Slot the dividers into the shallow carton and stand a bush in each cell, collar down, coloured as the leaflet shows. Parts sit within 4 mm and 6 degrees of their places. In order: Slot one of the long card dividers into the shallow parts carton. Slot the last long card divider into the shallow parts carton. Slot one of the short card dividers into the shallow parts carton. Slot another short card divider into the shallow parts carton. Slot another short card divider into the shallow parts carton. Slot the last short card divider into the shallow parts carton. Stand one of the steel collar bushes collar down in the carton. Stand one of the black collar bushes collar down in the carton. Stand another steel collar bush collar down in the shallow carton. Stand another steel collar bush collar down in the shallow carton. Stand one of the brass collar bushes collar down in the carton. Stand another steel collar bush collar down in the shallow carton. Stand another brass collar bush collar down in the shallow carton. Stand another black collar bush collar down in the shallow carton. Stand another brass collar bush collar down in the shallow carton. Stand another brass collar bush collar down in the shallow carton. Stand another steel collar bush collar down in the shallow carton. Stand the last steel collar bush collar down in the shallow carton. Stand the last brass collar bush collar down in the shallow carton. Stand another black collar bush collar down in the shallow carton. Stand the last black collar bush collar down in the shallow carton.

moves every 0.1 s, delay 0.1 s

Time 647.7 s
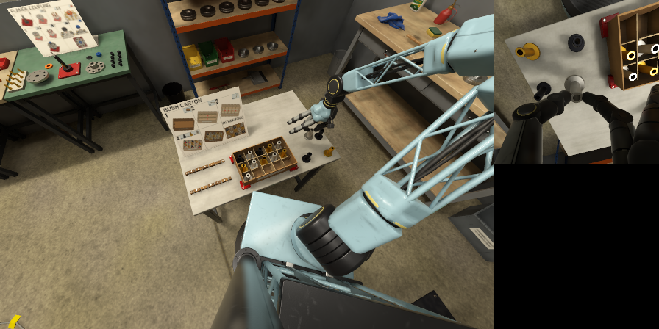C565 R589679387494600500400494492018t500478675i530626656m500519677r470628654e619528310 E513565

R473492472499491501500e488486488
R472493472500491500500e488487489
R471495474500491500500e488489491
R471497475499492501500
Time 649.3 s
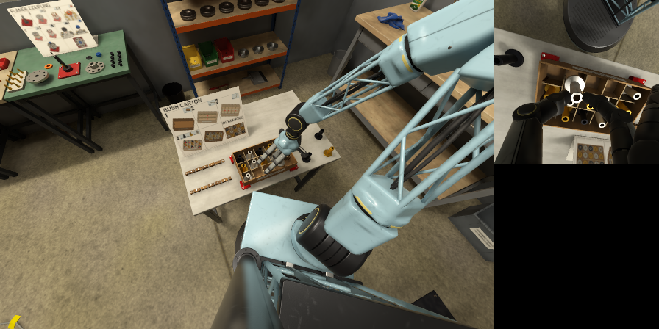C565 R548687350495600496417494445018t500479675i530626656m500519677r470628654e598519314 E513565

R501507500
R501502500
R500500501
hold
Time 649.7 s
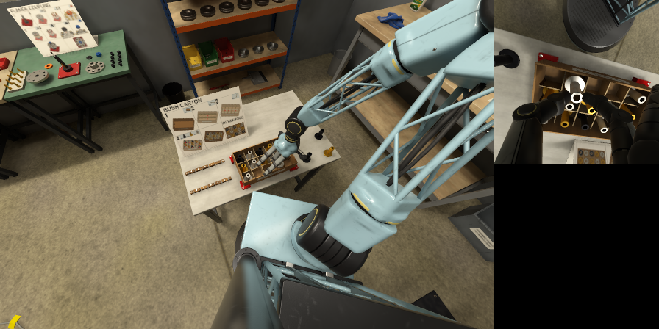C565 R548689350495600496416494445018t500479675i530626656m500519677r470628654e597520317 E513565

hold
hold
hold
R501500498
R501501497
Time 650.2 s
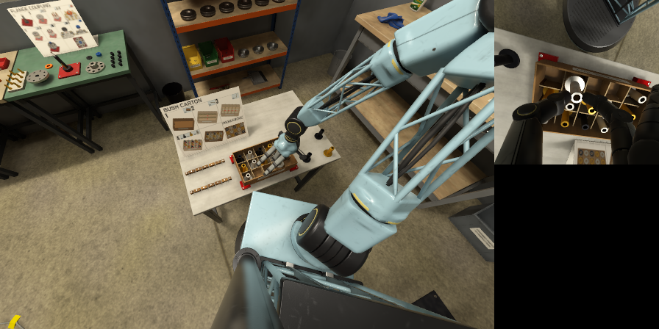C565 R548690350495600496416494445018t500479675i530626656m500519677r470628654e597520317 E513565

R501501497
R500502499
R500507500
R500513500
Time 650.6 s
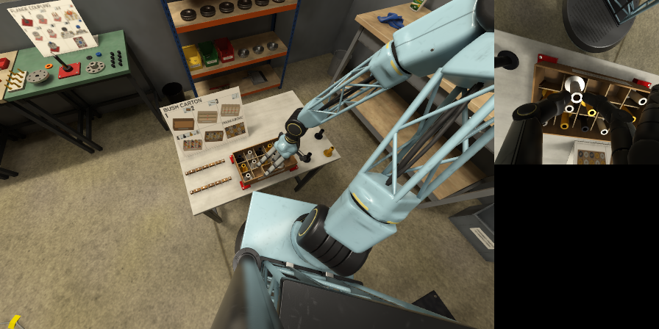C565 R548691350495600496416494446018t500479675i530626656m500519677r470628654e596521319 E513565

R499517499
R499518499
R500516499
R501512499e494507513
